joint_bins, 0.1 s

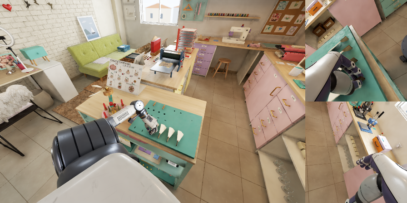R joints 102 40 -82 118 -112 102 -90, 514 -137 423, 0 0 -100, 96 -29 0, 96, tips 15 -12 123, 21 106 124, 4 106 125, -13 107 122, -28 104 102. L joints -14 42 15 94 80 -80 -76, 367 409 40, -3 -2 -100, -42 91 -1, 0, tips 15 -39 125, 24 -53 126, 6 -55 125, -10 -40 65, -21 -39 59. Torso joints 821. Head 51 42. Camera 103 64 720, 47 58 -67, 77 -63 0

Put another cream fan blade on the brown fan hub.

128 128 128 128 128 128 128 255 128 128 128 128 128 128 128 128 128 128 128 128 128 128 128 128 128 128 128 128 128 128 1 128 126 127 128 129 128 128 129 127 128 128 128 128 128 128 128 128 128
